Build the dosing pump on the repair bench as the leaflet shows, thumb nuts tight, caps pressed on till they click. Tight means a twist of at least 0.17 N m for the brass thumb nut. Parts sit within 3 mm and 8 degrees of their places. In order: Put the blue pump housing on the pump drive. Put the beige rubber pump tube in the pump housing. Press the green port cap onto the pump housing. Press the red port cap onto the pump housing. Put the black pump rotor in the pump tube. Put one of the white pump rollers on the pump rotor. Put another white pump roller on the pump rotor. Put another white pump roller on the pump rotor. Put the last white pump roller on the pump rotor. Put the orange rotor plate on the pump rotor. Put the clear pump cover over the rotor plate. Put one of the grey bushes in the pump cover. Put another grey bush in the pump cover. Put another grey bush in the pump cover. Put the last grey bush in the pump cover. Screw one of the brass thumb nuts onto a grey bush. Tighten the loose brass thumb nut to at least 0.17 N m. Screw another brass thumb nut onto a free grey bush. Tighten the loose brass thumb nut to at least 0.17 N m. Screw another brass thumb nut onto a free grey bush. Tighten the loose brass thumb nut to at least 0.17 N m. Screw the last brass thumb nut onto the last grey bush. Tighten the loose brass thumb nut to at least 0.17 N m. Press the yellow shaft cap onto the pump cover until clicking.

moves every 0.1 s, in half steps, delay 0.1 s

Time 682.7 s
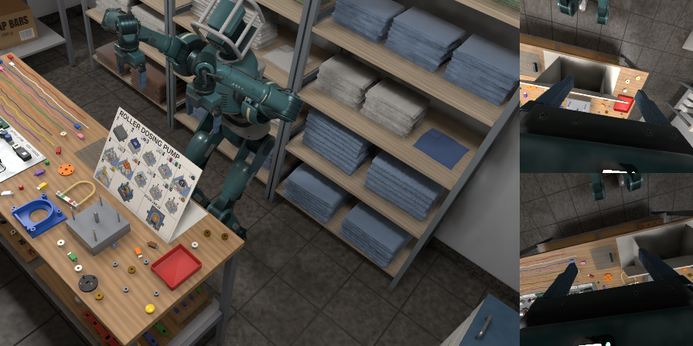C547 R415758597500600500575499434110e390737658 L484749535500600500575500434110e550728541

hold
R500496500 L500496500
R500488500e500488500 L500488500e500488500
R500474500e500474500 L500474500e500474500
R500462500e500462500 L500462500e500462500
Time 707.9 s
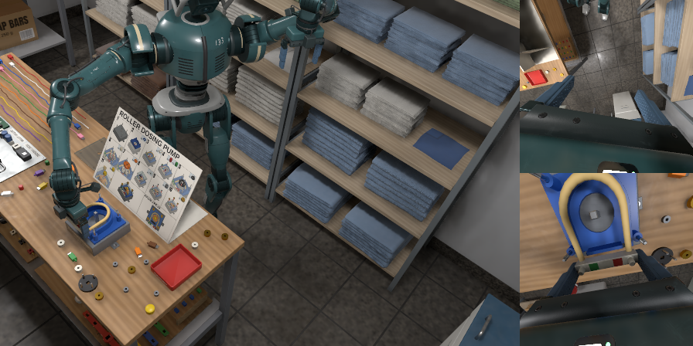C547 R389813471500600501575501434099e376739541 L557708571500600500592500539110e581687632

R500512500
R500512502
R500512500
R500512500
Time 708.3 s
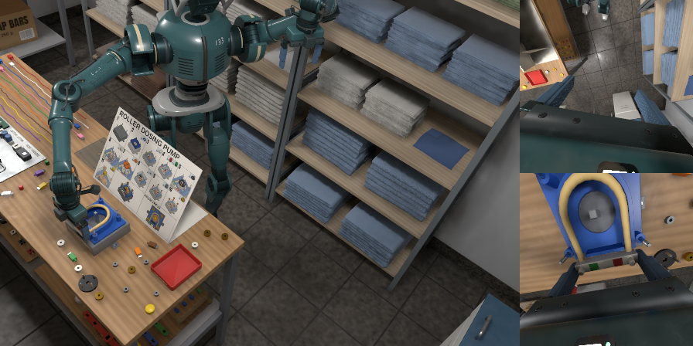C547 R389816472500600501575501434099e376740541 L557708570500600500592500539110e581687632

R500512500
R500512502
R500512502
R500512500
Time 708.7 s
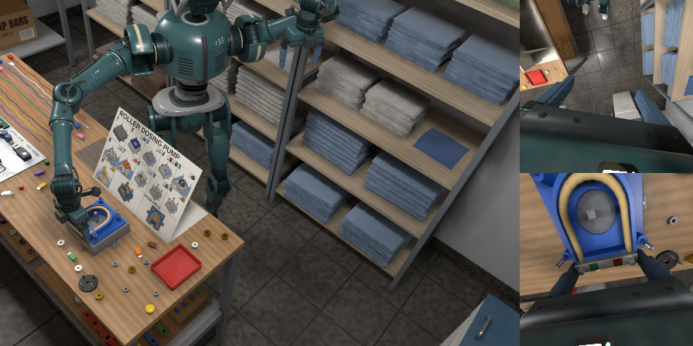C547 R389818471500600501575501434099e377741541 L557708570500600500592500539110e581687632

R500512500
R500512500500500500500
R500508502
hold
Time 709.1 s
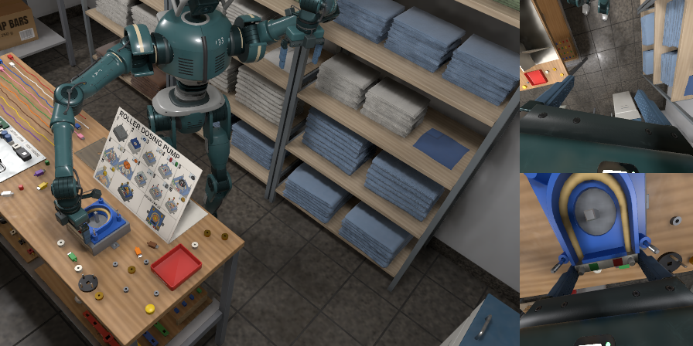C547 R389821471500600501575501434099e378742541 L557708570500600500592500539110e581687632

R500502500
hold
hold
R500502500500500500514
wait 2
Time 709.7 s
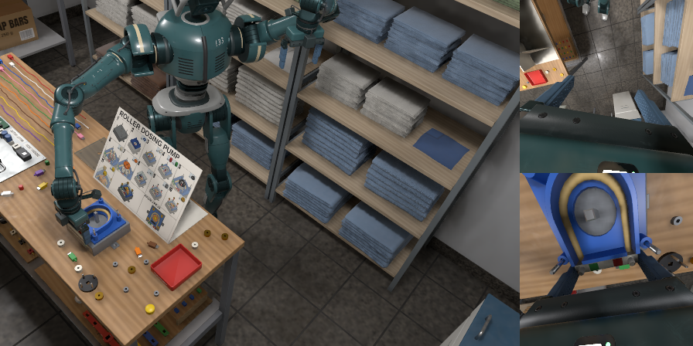C547 R389821472500600501575501434106e378742541 L557708571500600500592500539110e581687632

hold
R500484502500502500500
R497450508500510500500
R485422522500520500500e454456526
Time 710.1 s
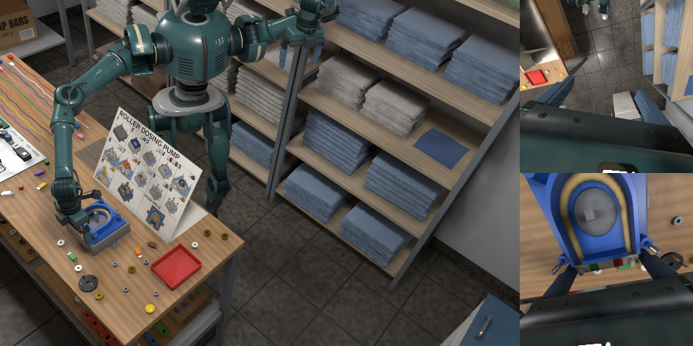C547 R389819472500600501574501433110e376740542 L557708570500600501592500539110e581687632

R467414548500530500500e427454549
R454426575500538500500e414466573
R442448591500544500500e410482589
R436474601500550500460
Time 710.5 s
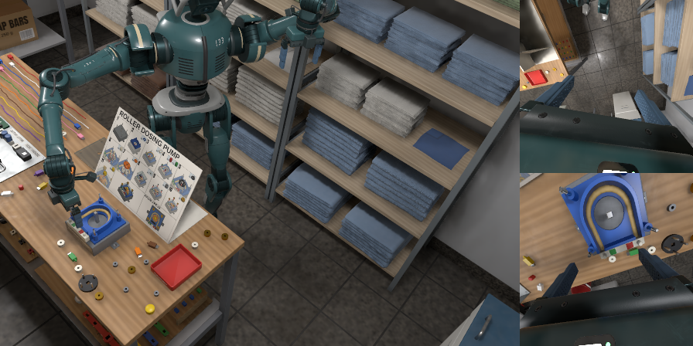C547 R382803483501600500557500418110e359733556 L557708570500600501592500539110e582687632

R436492603500554500460
R436504605500556500460
R436514605502556500460
R436522603502556500460e459524610
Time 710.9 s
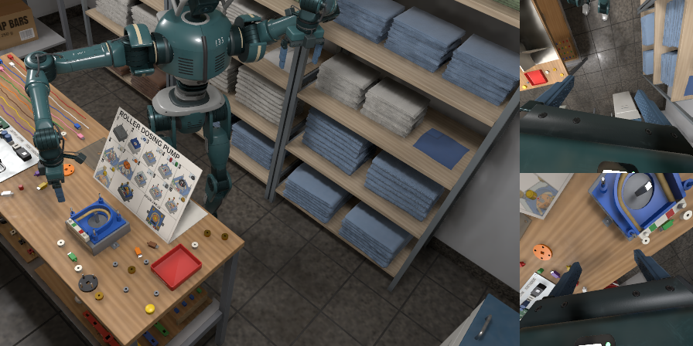C547 R369802505501600499522499402086e345736578 L557708570500600501592500539110e582687632

R438526601500556500460
R440530601500556500460
R438534601502556500500
R439538597502554500500e493512600
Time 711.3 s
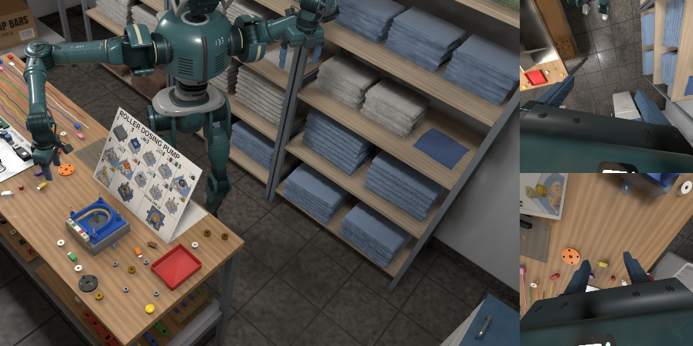C547 R356807526500600499481499402050e340739601 L557708570500600501592500539110e581687632

R439542597500550500500e501514601
R441548597500546502500e507514598
R443552595500542500500e511506584
R451556582500536500500e513508570
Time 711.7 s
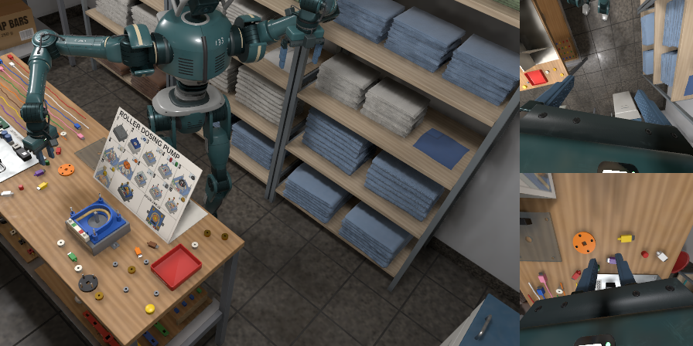C547 R344817547500600499448499415032e341742621 L557708571500600500592500539110e581687632

R459554563500526500500e510506544
R477542537500516500500e507508523
R489522519
hold
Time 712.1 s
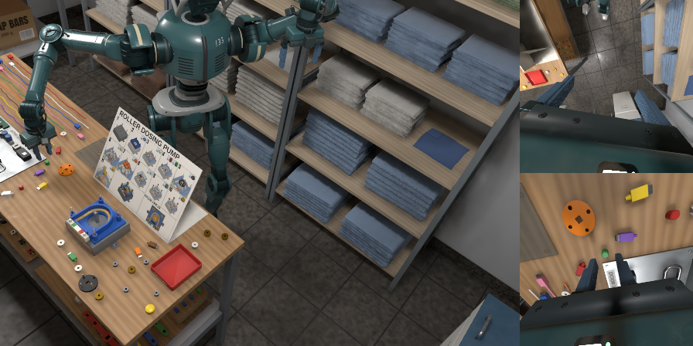C547 R337827558500600499434500425032e343743627 L557708571500600500592500539110e582687633

hold
hold
hold
R504518499
R506534497
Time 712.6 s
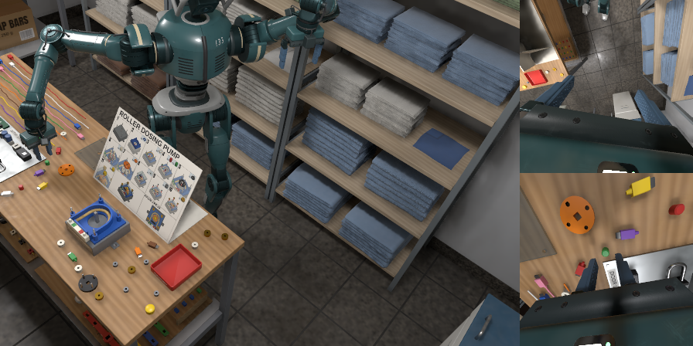C547 R337827558500600499434500425032e342743627 L557708570500600500592500539110e582687632

R504540497
R502534498e499514490
R500520500
hold
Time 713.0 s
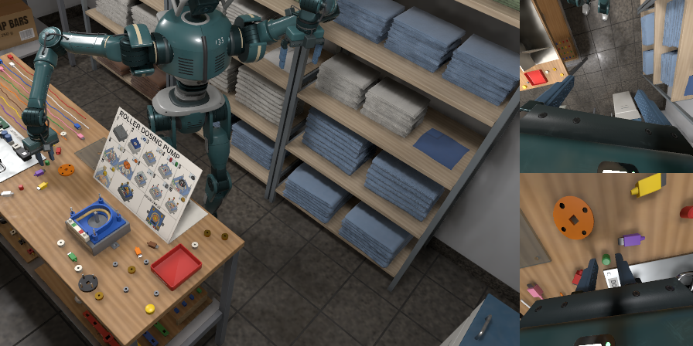C547 R338835558500600500434500425032e342746624 L557708570500600501592500539110e581687632

hold
R500500500500500500475
hold
hold
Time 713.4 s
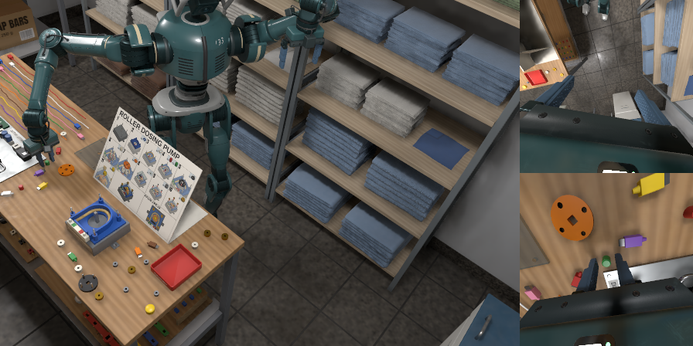C547 R338835558500600500434500425022e342746624 L557708570500600500592500539110e581687632

hold
hold
hold
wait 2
R513476481
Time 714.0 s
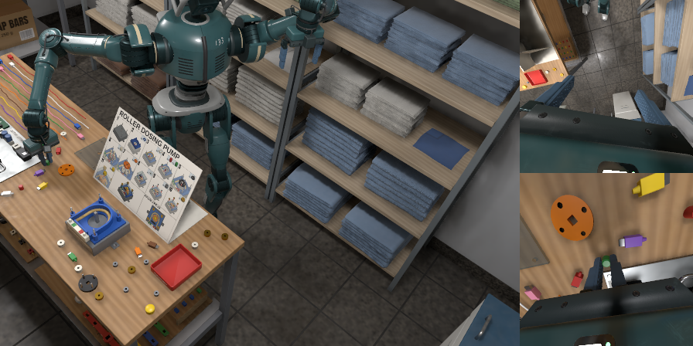C547 R338835558500600500434500425014e342746624 L557708570500600500592500539110e581687632

R524450459500498500500
R539438433502494500500e490492452
R549440416502490500500e490498434
R555442404500490500500e492496420
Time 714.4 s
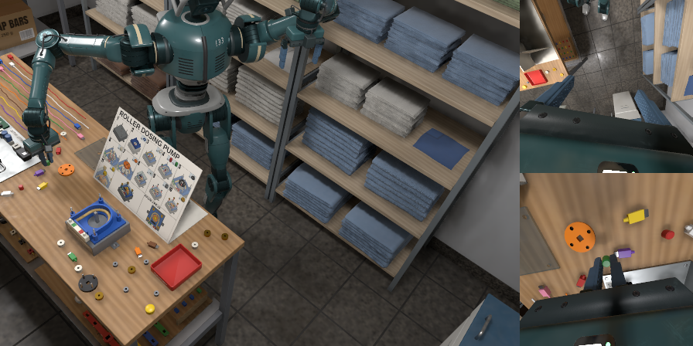C547 R345824545500600500437500422014e340744616 L557708571500600500592500539110e582687633

R555446402500490500500e496490411
R557450401500488500500e501488403
R557452401498488500500
R558454399498488500500
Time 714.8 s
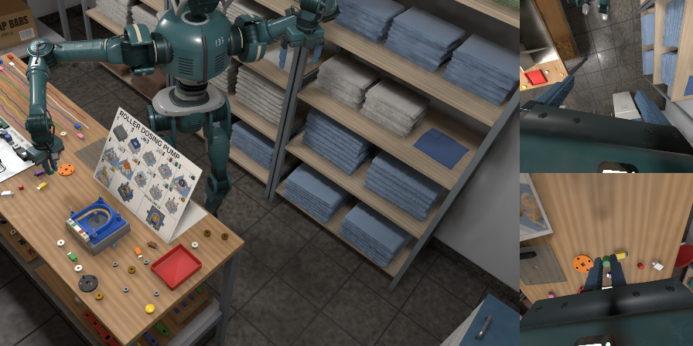C547 R357813525500600500443500418014e340742596 L557708570500600501592500539110e582687632

R557456401500486500500
R560460399500486500500
R560464397498488500500
R560468395498488500500
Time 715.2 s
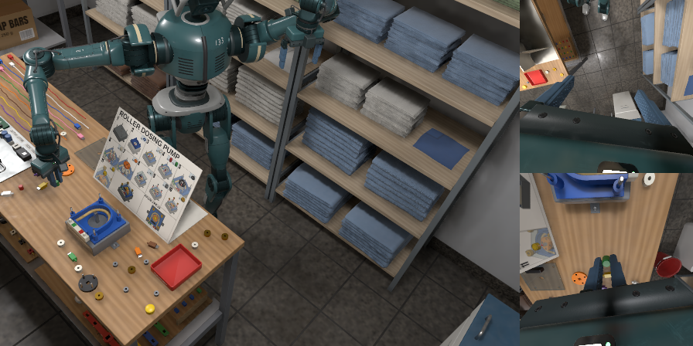C547 R369804504500600500451500413014e347735573 L557708570500600500592500539110e581687632

R560476395498488500500
R560494397500490500500e576476399
R557514405500492500500e580484410
R537536436e561502437
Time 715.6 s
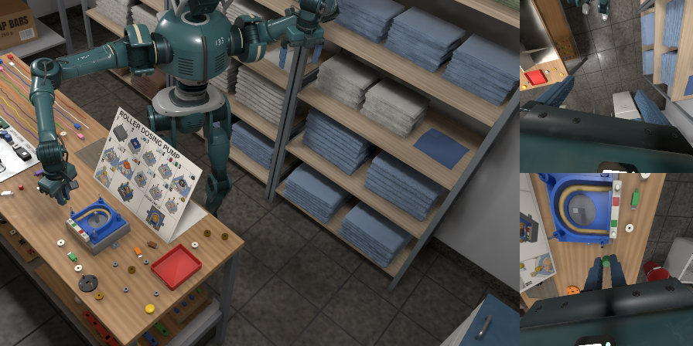C547 R381802482500600500458500409014e362731552 L557708570500600500592500539110e581687632

R516554472498498500500e532514470
R501540494
R498516500
hold
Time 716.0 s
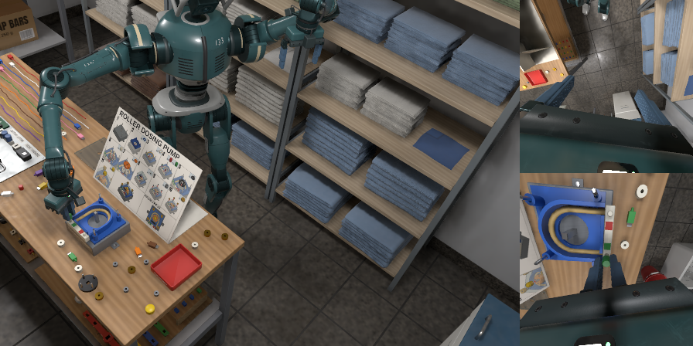C547 R383810478501600499459500409014e367733548 L557708570500600500592500539110e581687632

hold
R498502502
R496506503
R496510503
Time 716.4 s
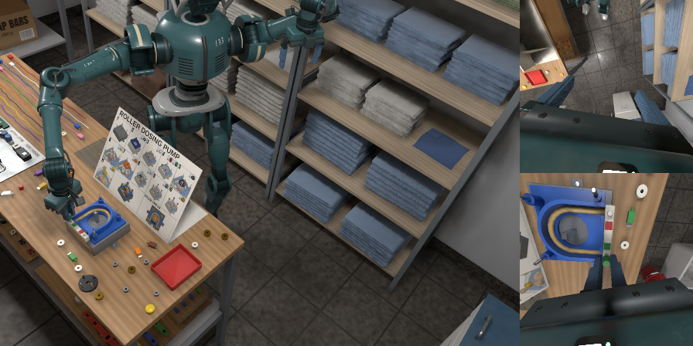C547 R383810479501600499459500409014e366733548 L557708570500600500592500539110e581687632

R498512502
R500512500
R500512498
R500512500
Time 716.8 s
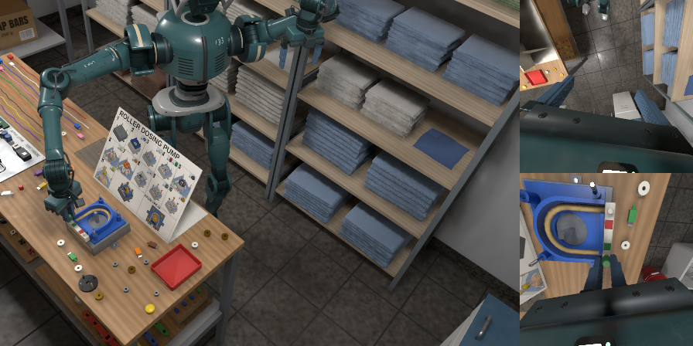C547 R382812479500600499459500409014e367734548 L557708571500600500592500539110e581687632

R500514500
hold
R500504500
hold
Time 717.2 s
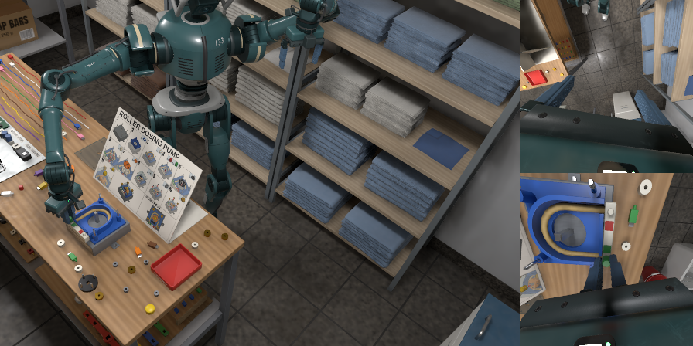C547 R382814479500600499459500409014e367734548 L557708571500600500592500539110e581687632

hold
R500502500
R500504500
R500508500
R502510500
R502512502
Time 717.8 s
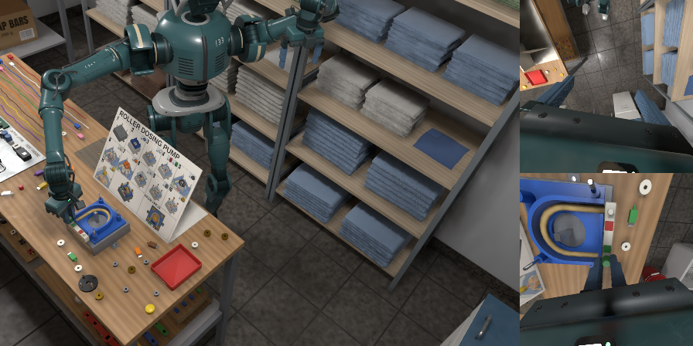C547 R382814479500600499459499409014e367735547 L557708571500600500592500539110e582687632

R502512502
hold
hold
hold
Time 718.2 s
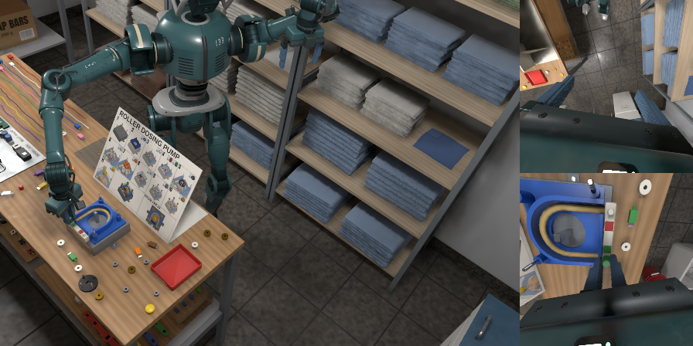C547 R382815479500600499459499409014e367735547 L557708571500600500592500539110e582687632

R500506500
R500502500500500500514
R500500500500500500511
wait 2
R496494499
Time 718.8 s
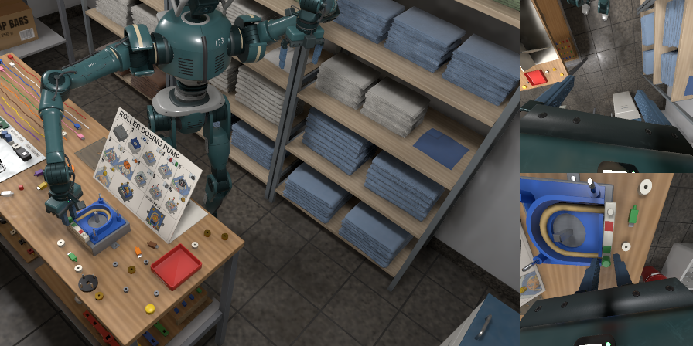C547 R382815479500600499459499409025e367735548 L557708570500600501592500539110e581687632

R476472499500506500500
R449450501500514500500
R414456513500522500500
R385478527500530500506
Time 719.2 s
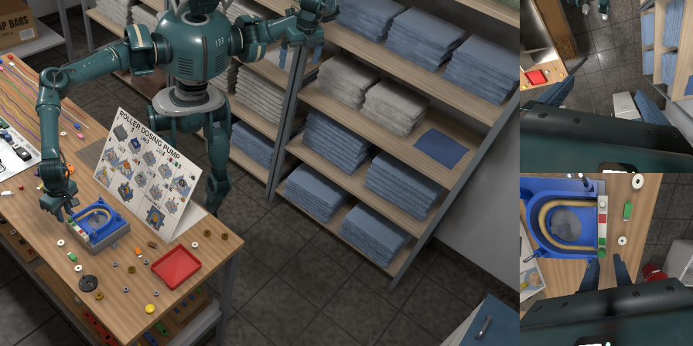C547 R376808479500600499453499412025e363733551 L557708570500600501592500539110e581687632

R373502542502538500500
R378516553500542500500
R388526566500542500500
R397532577500542500500
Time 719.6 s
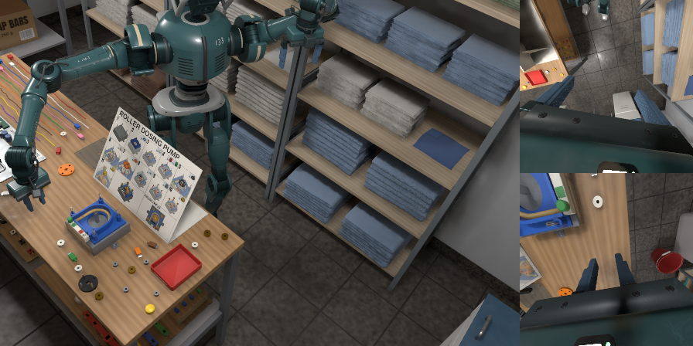C547 R350809488500600499431500428031e353735562 L557708570500600501592500539110e581687632

R408538589502544502500
R417542598502542502500
R430546604500538500500
R442548605500534500500e467512586 Le500500500
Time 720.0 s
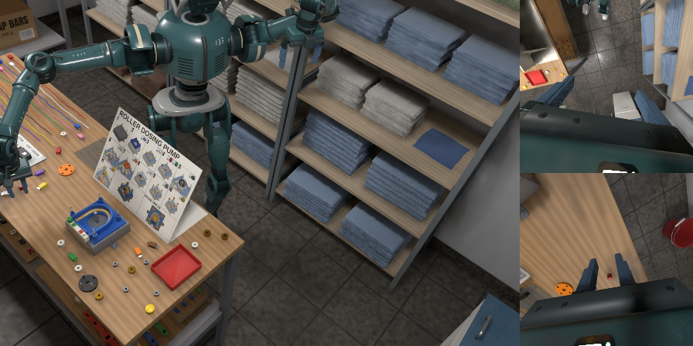C547 R332817508499600500412499452031e345737578 L557708570500600501592500539110e582687632

R460546592500526500500
R479542570500516500500
R489526539500508500500
R496508514
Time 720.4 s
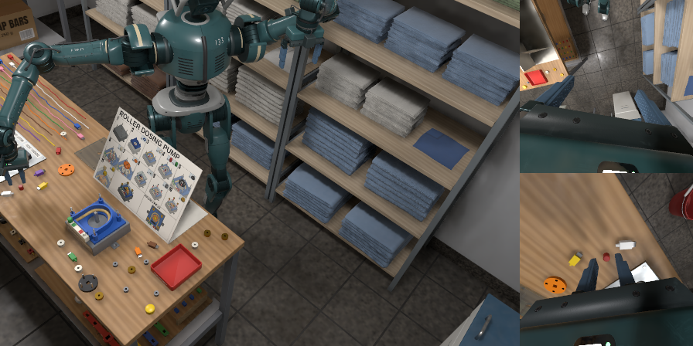C547 R324826525499600500405499468031e341738590 L557708571500600500592500539110e581687632

hold
hold
R500518500
R502538498
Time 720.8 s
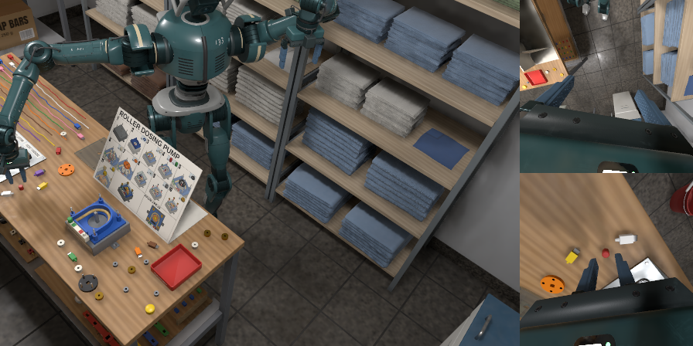C547 R324828526500600499405500468031e341738590 L557708571500600500592500539110e581687632

R502542498
R500534500
R500520500
R500508500500500500500
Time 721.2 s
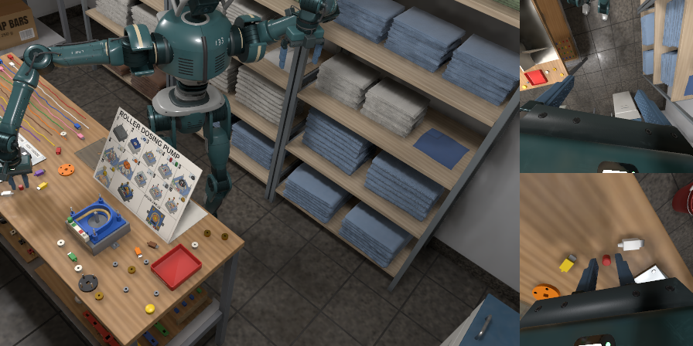C547 R324835525500600500405500468031e343738585 L557708570500600500592500539110e581687632

hold
R500500500500500500476
hold
hold
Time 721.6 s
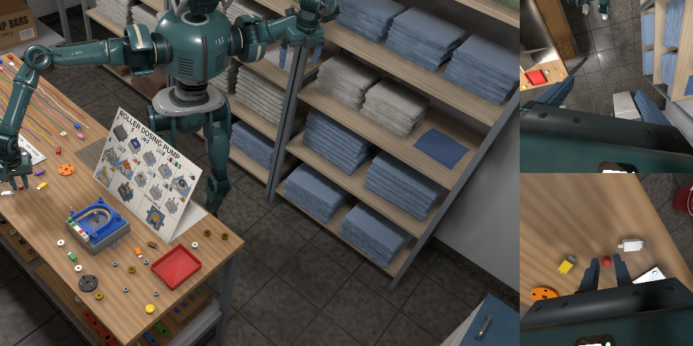C547 R325835525500600500405500468017e343738584 L557708570500600500592500539110e581687632

hold
hold
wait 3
R494472487
R486446468
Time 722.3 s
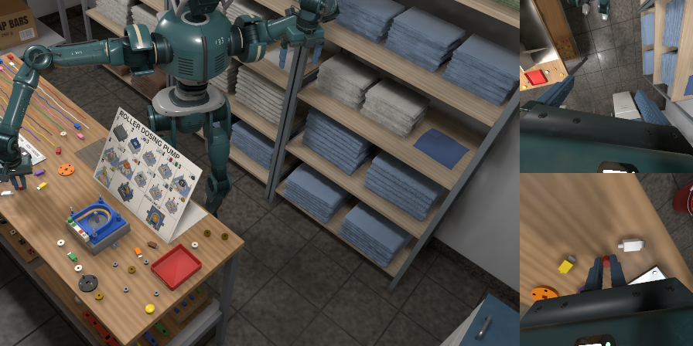C547 R324835525500600500405500468014e343738585 L557708570500600500592500539110e581687632

R475436444
R469442427
R471464430502500500500
R477488445
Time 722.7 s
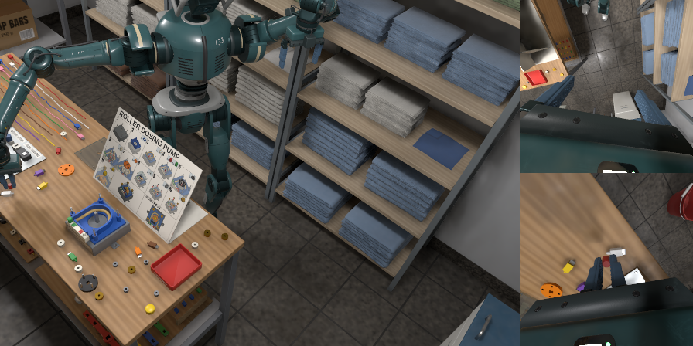C547 R319822513500600500405500468014e347737574 L557708571500600500592500539110e581687632

R486500470
hold
R498500500
hold
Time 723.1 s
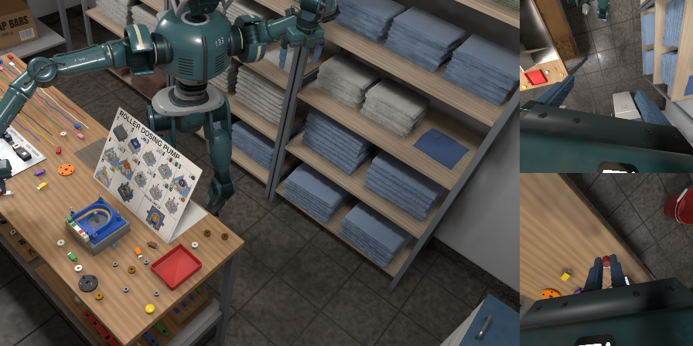C547 R316822508500600500405500468014e350737568 L557708570500600500592500539110e581687632

hold
B506503500
B515507501
B527513501
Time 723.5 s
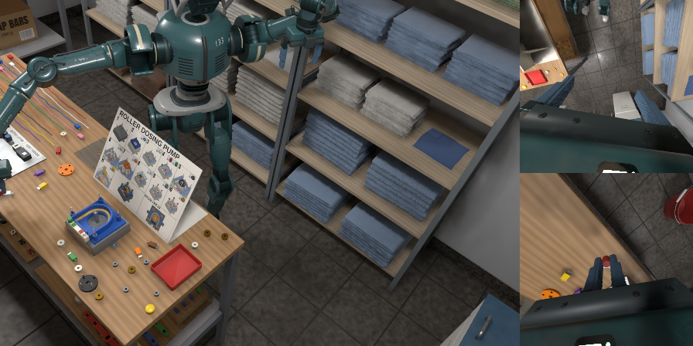C547 R317822507500600500405500468014e352737566 L558707570500600500592500539110e584687631

B537518501
B546522501
B553525502
B558527503
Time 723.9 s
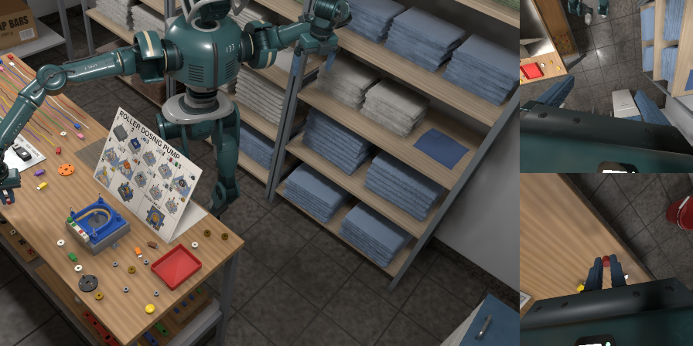C547 R331821494500600500405500468014e367737552 L572708558500600500592500539110e598687618

B560529503
B561529502
B560529502
B556527502
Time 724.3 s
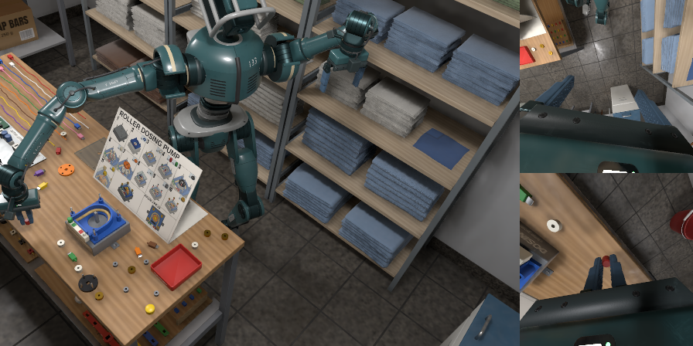C547 R353821474500600500406500467014e389737532 L594708540500600500592500540110e620687600

B550524502
B543520501
B535516501
B524512501
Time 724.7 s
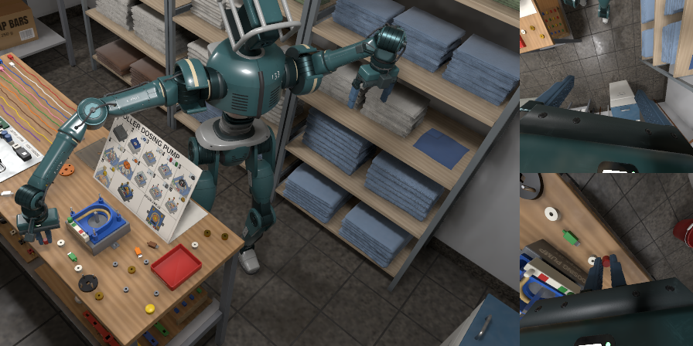C547 R371821459500600501406500467014e405737518 L611708525500600501592500540110e635687586

B513506501
hold
hold
hold
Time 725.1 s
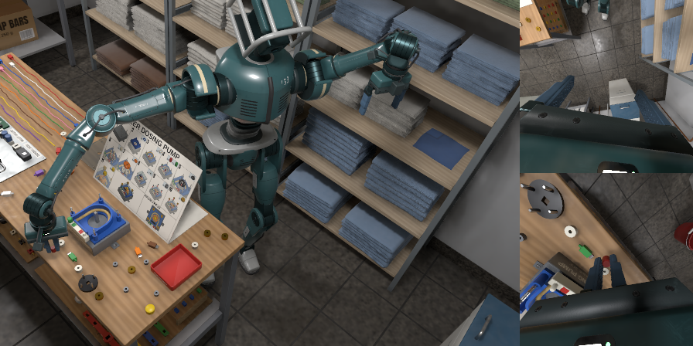C547 R375821455500600500406500466014e408737515 L615708522500600501592500540110e638687584

hold
hold
hold
hold
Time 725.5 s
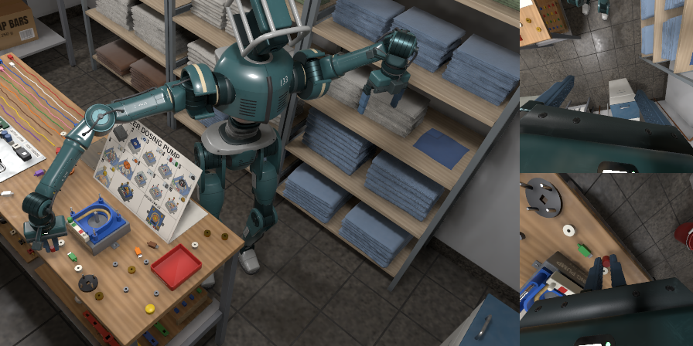C547 R375821455500600500406500466014e408737515 L615708522500600500592500540110e638687584

R513478508500486500500
R528452514500470500500
R546444522500450500500
R557454530500432498500
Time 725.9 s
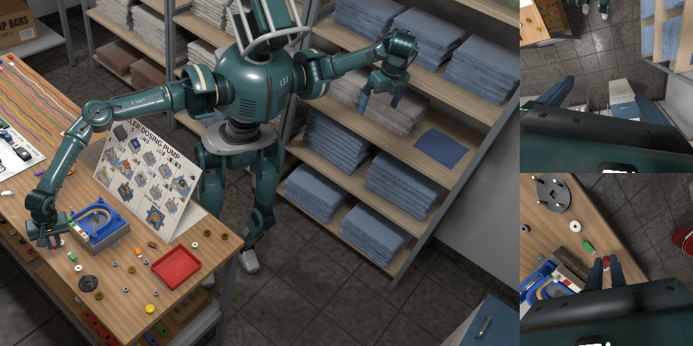C547 R379815457500600500412500453014e403737525 L615708522500600501592500540110e638687584

R564464533500424498500
R566474533500426498500
R561492530502442500500
R549506527502458498500
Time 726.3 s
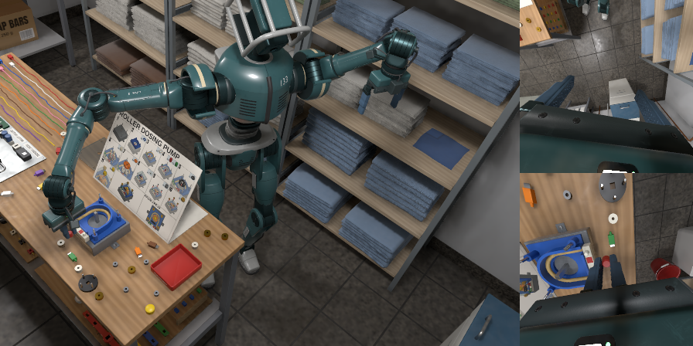C547 R392808463500600499447499415014e399738537 L615708522500600501592500540110e638687584

R528508514500478498500
R509504505
hold
hold
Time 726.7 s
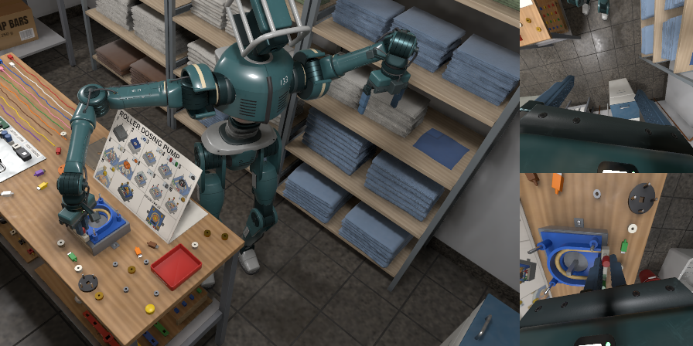C547 R397810466500600499459500409014e398738539 L615708522500600500592500540110e638687584

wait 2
R500504502
R499508504
R499512504
R500512502
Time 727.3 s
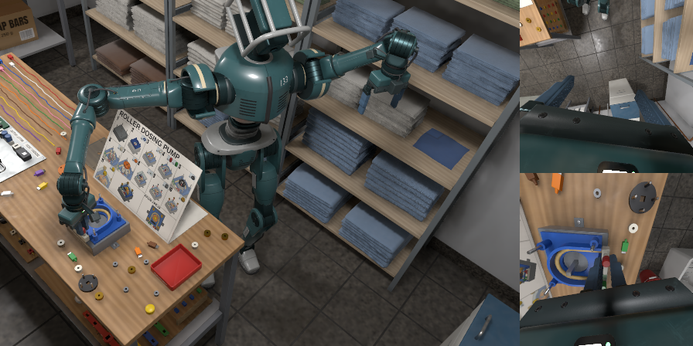C547 R397811466500600499459500409014e398738539 L615708522500600500592500540110e638687584

R500512500
R500512500
R500512500
R500512500
